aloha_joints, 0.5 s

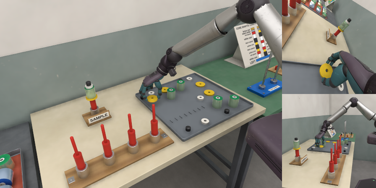R joints -20 53 18 77 29 31 -76, 533 401 61, 1 0 -100, 14 99 0, 48, tips 14 12 125, 24 75 126, 6 76 125, -10 41 60, -22 40 55. Torso joints 630. Base. Camera -308 597 628, 83 -14 -53, -21 -97 -7
[-0.348, 0.919, 0.321, 1.344, 0.503, 0.547, -1.324, 0.50, 0.014, 0.012, 0.125, 0.024, 0.075, 0.126, 0.006, 0.076, 0.125, -0.010, 0.041, 0.060, -0.022, 0.040, 0.055, 0.630, 0.000, 0.000, 0.000]

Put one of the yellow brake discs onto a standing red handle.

[-0.639, 0.776, 0.243, 1.374, 0.458, 0.532, -1.040, 0.35, 0.015, 0.018, 0.124, 0.024, 0.072, 0.125, 0.006, 0.074, 0.125, -0.011, 0.041, 0.060, -0.021, 0.040, 0.055, 0.631, 0.000, 0.000, 0.000]
